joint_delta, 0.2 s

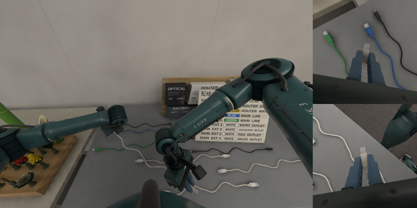R joints 103 14 -124 122 -71 78 43, 234 -128 882, -31 -42 -85, -81 59 0, 12. L joints 69 38 -83 107 -137 103 -67, 492 209 888, 36 39 -85, 73 -68 0, 12. Torso joints 391. Base. Camera 116 -4 1334, 80 -4 -60, -5 -100 0

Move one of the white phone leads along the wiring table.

R516523475524457516431489 L531506452545556546638488 B500500500
